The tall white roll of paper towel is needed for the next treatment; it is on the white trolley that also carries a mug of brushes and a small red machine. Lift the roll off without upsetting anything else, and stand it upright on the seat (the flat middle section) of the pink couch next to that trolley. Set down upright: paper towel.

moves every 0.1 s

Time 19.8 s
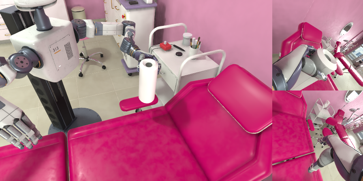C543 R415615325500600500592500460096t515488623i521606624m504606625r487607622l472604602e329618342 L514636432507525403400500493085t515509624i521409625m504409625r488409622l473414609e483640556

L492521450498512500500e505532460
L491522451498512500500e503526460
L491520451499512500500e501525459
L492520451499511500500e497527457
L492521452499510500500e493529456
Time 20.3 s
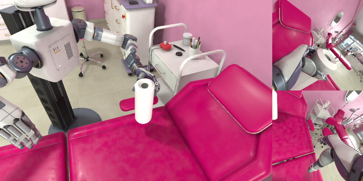C543 R415615325500600500592500460096t515488623i521606624m504606625r487607622l472604602e329618342 L509648403483522404402500518085t515509624i521409625m504409625r488409622l473414609e484655534

L491523452499510500500e490526456
L490524452499510500500e492516456
Re499498501 L490525453499509500500e494507458
L491527457500507500500e493505460
L492529464500505500500
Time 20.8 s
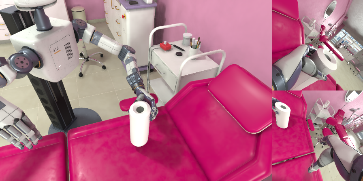C543 R415615325500600500592500460096t515488623i521606624m504606625r487607622l472604602e328618342 L504662379467521408406500534085t515509624i521409625m504409625r488409622l473414609e480663511

L494530474
L497527483
L498521489
L498513493
L499506497
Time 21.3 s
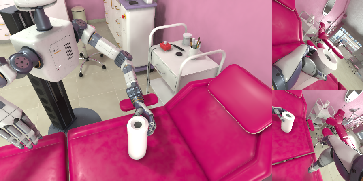C543 R415615325500600500592500460096t515488623i521606624m504606625r487607622l472604602e328618342 L502673369465520409407500536085t516509624i521409625m504409625r488409622l473414609e476667502

L500505500501500500500t498484503i499510501m500506500r500503500
hold
hold
L500500499500500500500
hold
hold
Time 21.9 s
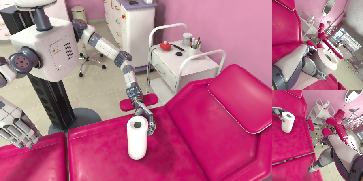C543 R414615325500600500592500460096t515488623i521606624m504606625r487607622l472604602e329618342 L502673369465520409407501536085t516510624i521410626m504409625r487409622l473414609e475667502

hold
hold
L500500500500500500500
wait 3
Lt498490502i500506500m500504500r500502500
Lt500498500i500501500m500501500r500501500
Lt500502500i500498500m500498500r500498500l500498500
Lt500503499i500496500m500496500r500496500l500496500
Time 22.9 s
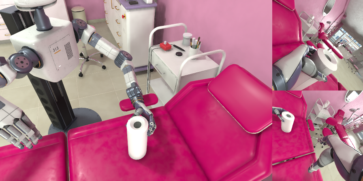C543 R415615325500600500592500460096t515488623i521606624m504606625r487607622l472604602e328618342 L502673369465520409407501536090t515513623i521408626m504408626r487408622l473412609e476667502

Lt500505498i500491500m500488500r500488500l500492498
Lt500514492i500475492m500480495r501482496l500475487
Lt501525482i500472486m500469485r500469485l498468477
Lt499519485i500475484m500477487r500476486
Lt499508492i500485488m500487491
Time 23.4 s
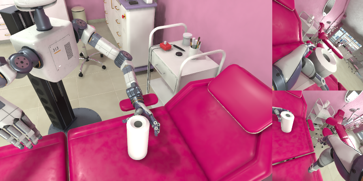C543 R415615325500600500592500460096t515488623i521606624m504606625r487607622l472604602e328618342 L502673369465520409407501536096t515536607i521375611m504375613r487375609l470379587e476667502

Lt499501497m500493494r500492494l499495495
hold
hold
L502500502l500499499
L505501509501500500500
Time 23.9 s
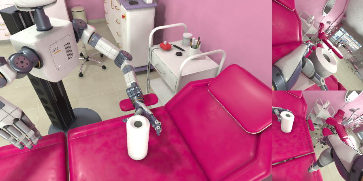C543 R414615325500600500592500460096t515488623i521606624m504606625r487607622l472604602e328618342 L503673370465520409407501536096t515536606i521370607m504370608r487369605l469375583e476667502

L509500518
L511496526e509496525
L514491532e511493531
L515487537e513486536
L516483538e514479538
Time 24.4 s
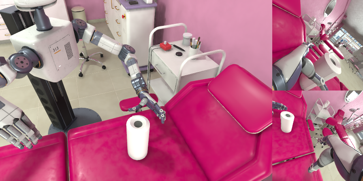C543 R414615325500600500592500460096t515488623i521606624m504606625r487607622l472604602e329618342 L509669386465521409407501536096t515536606i521370607m504370608r487369605l469375583e480663516

Re500500500 L513481534e513477534
L510480529e511478529
Re498498501 L507481523e508479523
L505485516e506483516
Re501501499 L503493507e503490508
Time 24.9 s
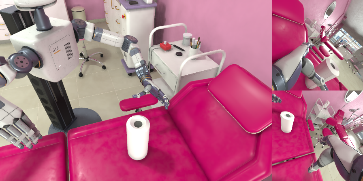C543 R414615325500600500592500460096t515488623i521606624m504606625r487607622l472604602e328617342 L514660398465521409407501536096t515536606i521370607m504370608r487369605l469375583e485653530

Le501497502
hold
L500500500
hold
hold
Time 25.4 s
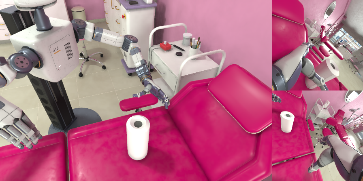C543 R415615325500600500592500460096t515488623i521606624m504606625r487607622l472604602e328618342 L514660399465521409407501536096t515536606i521370607m504370608r487369605l469375583e485652530

hold
hold
hold
hold
hold
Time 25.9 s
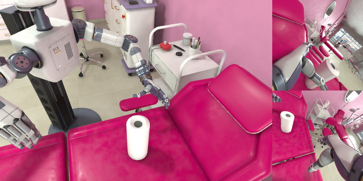C543 R415615325500600500592500460096t515488623i521606624m504606625r487607622l472604602e328618342 L514660399465521409407501536096t515536606i521370607m504370608r487369605l469375583e485652530

done
